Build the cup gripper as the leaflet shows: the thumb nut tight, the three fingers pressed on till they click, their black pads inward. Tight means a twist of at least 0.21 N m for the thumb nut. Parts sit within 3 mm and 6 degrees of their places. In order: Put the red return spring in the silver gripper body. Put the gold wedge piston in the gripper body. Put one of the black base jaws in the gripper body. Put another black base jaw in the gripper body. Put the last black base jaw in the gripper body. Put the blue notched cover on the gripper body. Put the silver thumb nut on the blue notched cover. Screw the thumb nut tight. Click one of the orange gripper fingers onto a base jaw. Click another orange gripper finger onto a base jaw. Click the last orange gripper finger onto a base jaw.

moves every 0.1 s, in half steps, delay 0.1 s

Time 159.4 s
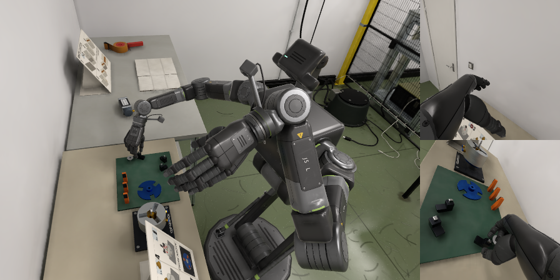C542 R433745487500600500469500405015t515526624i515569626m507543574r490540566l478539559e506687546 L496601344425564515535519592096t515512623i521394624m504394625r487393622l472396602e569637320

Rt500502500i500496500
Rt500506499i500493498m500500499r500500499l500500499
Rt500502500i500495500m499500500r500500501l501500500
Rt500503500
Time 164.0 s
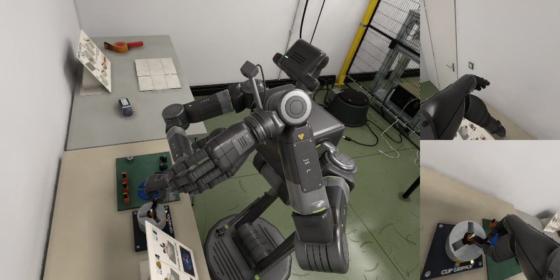C542 R466721404495600499403495523004t515533624i516559625m507545563r490543556l478542551e480679477 L496601344425564516535519592096t515512623i521394624m504394625r487393622l472396602e570637320

R503510504498498499500
R501510503
R501510503
R502510505
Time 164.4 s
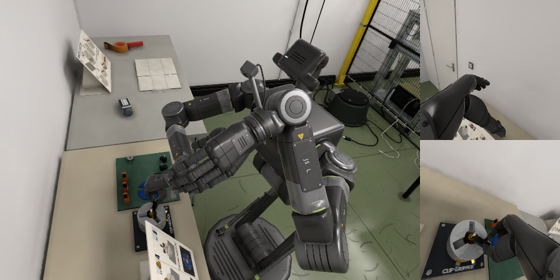C542 R466723405495600497402496521004t516533624i516559625m507545563r490543556l478542551e479679479 L496601344425564516535519592096t515512623i521394624m504394625r487393622l472396602e570637320

R502510505
R501508503
hold
hold
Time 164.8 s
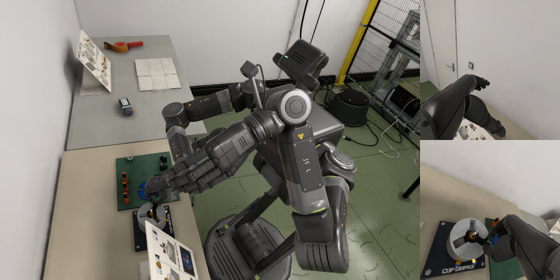C542 R466725405495600497402496521004t516533624i516559625m507545563r490543556l478542551e480681479 L496601344425564516535519592096t515512623i521394624m504394625r487393622l472396602e570637320

hold
R501498503t500506498i501494498
Rt500501500i500499500
Rt500499500i500501500
Rt500499500i500501500
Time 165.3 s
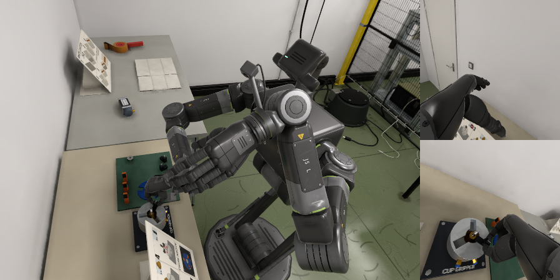C542 R466725405495600497402496521005t516532624i516560625m507545563r490543556l478542551e480681479 L496601344425564516535519592096t515512623i521394624m504394625r487393622l472396602e570637320

R501496503t500498500i500502500
R503492504t500497500i500502500
R503476512500492500500t500495500i500505500m500499503r500498502l500499502
R503462526501482498500i500505500m500498504r500499504l500499503
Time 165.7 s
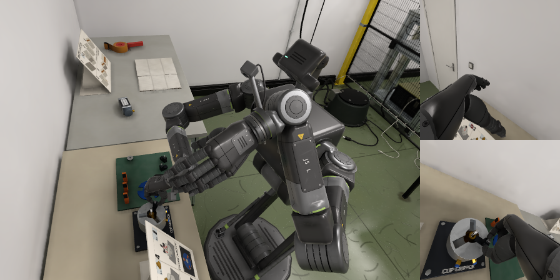C542 R466725405495600497402496521009t516529624i516563625m507545563r490543556l478542551e480681479 L496601344425564516535519592096t515512623i521394624m504394625r487393622l472396602e569637320

R501460563501470498500m500499507r500498507l500498503e486468584
R499472598501460498500i499503500m500500506l501498505e492470632
R498488623501456498500m500500503r500500504l501499503e505470663
R500500629501456498500m500500502r500500502l500500503
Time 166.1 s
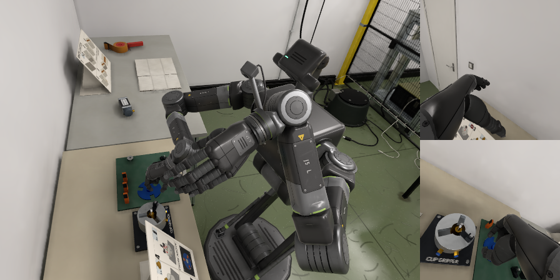C542 R466718418497600497400497499014t515526624i515568625m507543570r490541563l478540556e478676494 L496601344425564516535519592096t515512623i521394624m504394625r487393622l472396602e570637320

R498508628504458497500m499500502r500500502l500500502
R499512626504460497500
R499518624503460499500m500500502r500500502
R500522623501460498500m500500502r500499501l501500501
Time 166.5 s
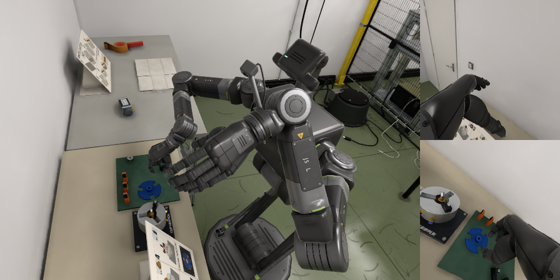C542 R465720443499600498404498472015t515526624i515569625m506543572r490541565l478539558e485671527 L496601344425564516535519592096t515512623i521394624m504394625r487393622l472396602e569637320

R498528623501460498500
R497530621501460498500
R498538619503460499500l500500501
R499544611502458501500
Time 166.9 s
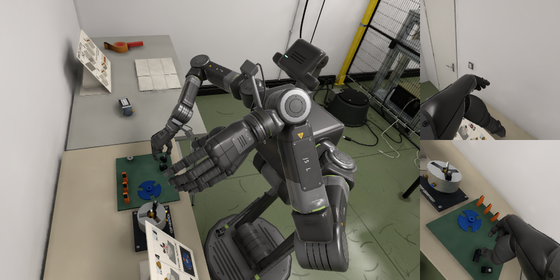C542 R465726467500600499415500447015t515526624i515569625m506543574r490540566l479539559e504663553 L496601344425564516535519592096t515512623i521394624m504394625r487393622l472396602e569637320

R500550587502462501500
R498548559500468500500
R498532528500480500500
R497512510
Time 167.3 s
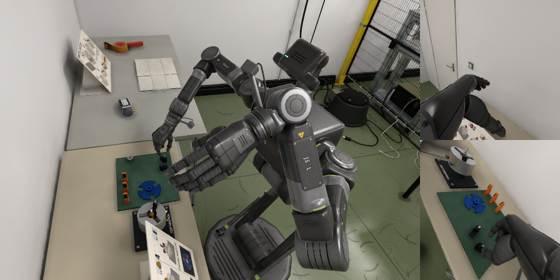C542 R465736482501600500430500428015t515526624i515569625m506543574r490540566l479539560e517656562 L496601345425564515535519592096t515512623i521394624m504394625r487393622l472396602e569637320

hold
hold
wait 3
R503498495
hold
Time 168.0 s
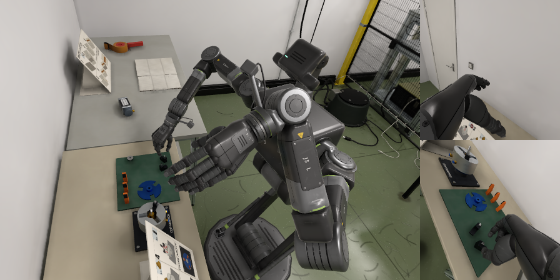C542 R464737483500600500431500427015t515526624i515569625m506543574r490540566l479539560e517656562 L496601345425564515535519592096t515512623i521394624m504394625r487393622l472396602e569637320

hold
hold
R501516498500498500500
R500534500
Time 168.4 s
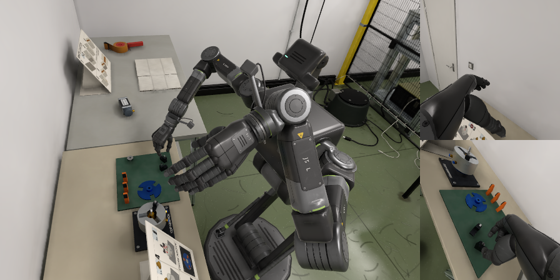C542 R465737483500600500431500427015t515526624i515569625m506543574r490540566l479539560e517656562 L496601344425564515535519592096t515512623i521394624m504394625r487393622l472396602e569637320

R502544501
R500538500
R501522498
hold
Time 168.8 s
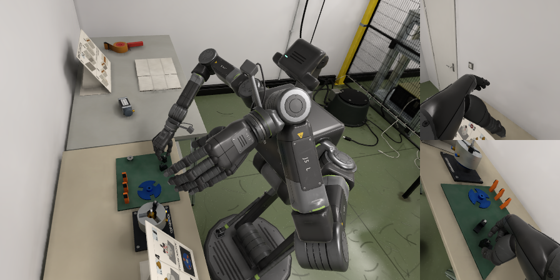C542 R464745483500600500432500427015t515526624i515569625m506543574r490540566l479539560e515658561 L496601344425564515535519592096t515512623i521394624m504394625r487393622l472396602e569637320

hold
R503498499
hold
Rt499504500i500495500
Rt500509500i501490500
Rt500505500i501493500
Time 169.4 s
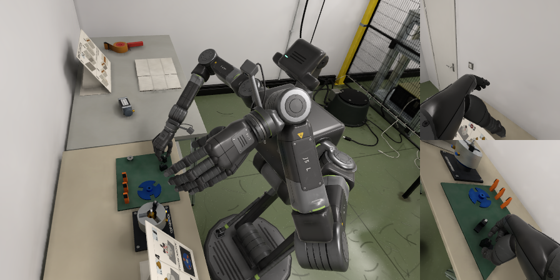C542 R465745483500600500432500427014t515527624i515568625m506543574r490540566l479539560e514659560 L496601344425564515535519592096t515512623i521394624m504394625r487393622l472396602e569637320

Rt500504499i500496499r500500499l500500499
Rt501508498i501493498m500500497r500500497l500500497
R501498498t501510497i501491497l501500497
R501486498m500500497r500500497
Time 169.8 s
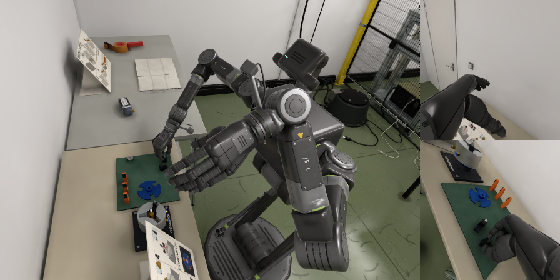C542 R465745483500600500432500427004t515533624i516561625m506543573r490540565l478539558e514659560 L496601344425564515535519592096t515512623i521394624m504394625r487393622l472396602e569637320

R501464498t500509497i501491497m500500497r500500497l501501498
R502442481t500509498m500500497l500500498
R503426453m500500497r500500497l500500498
R505426420499500502500t501509498m500500497r500500497l500500498
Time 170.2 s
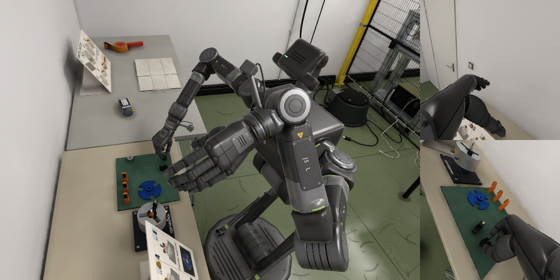C542 R465740482500600500432500427003t515534623i516560625m506544569r490540561l479540555e515657561 L496601345425564515535519592096t515512623i521394624m504394625r487393622l472396602e569637320

R507430399499502502500
R508442388m500500497r500501498l500501498e432526451
R507448385499502502500e422524435
R507452385
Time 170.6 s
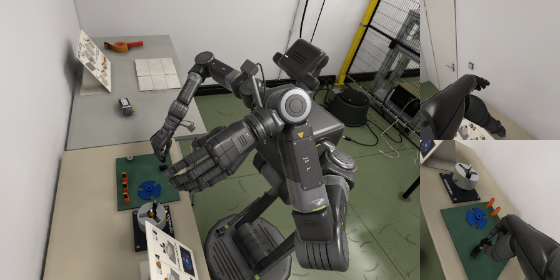C542 R466727465500600499431499427003t515534624i516560625m506544566r490540558l479540553e507661556 L496601344425564515535519592096t515512623i521394624m504394625r487393622l472396602e569637320

R510456385499502502500m500501498r500501499l500501499
R510458385
R509462382
R509464382499502502500r499501499l500500499
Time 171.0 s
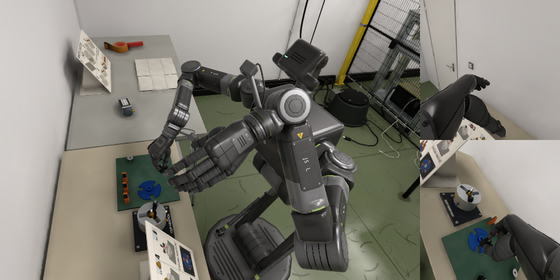C542 R467719442499600499431498428003t515534624i516560625m506544563r490541557l478542552e492666539 L496601344425564515535519592096t515512623i521394624m504394625r487393622l472396602e569637320

R510466380
R510468380496502503500e451502381
R510470380
R510476380
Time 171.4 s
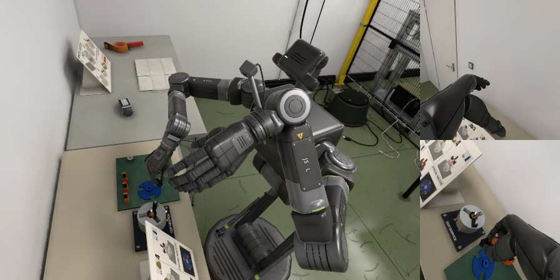C542 R468712419498600498430497429004t515534624i516560625m506545563r490542556l478542551e480668517 L495601344425564515535519592096t515512623i521394624m504394625r487393622l472396602e569637320

R510482380499502502500
R509500391
R508530410496502503500e501516411
R506552443
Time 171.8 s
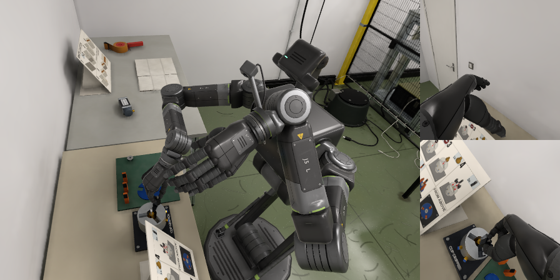C542 R470710396497600498429496429004t515534624i516560625m506545563r490542556l478542551e476669493 L496601344425564515535519592096t515512623i521394624m504394625r487393622l472396602e569637320

R503558475
R501544498
R502524505
hold
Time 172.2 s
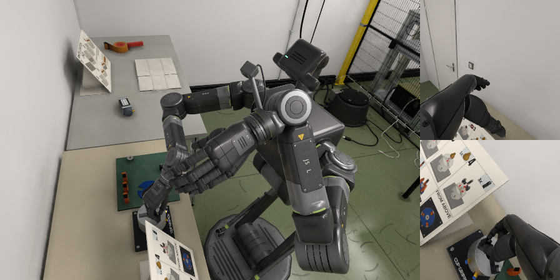C542 R470720388497600497429495430004t515534624i516560625m506545563r490542556l478542551e477674486 L496601344425564516535519592096t515512623i521394624m504394625r487393622l472396602e570637320

hold
R501498503
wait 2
R500496504
R499496506
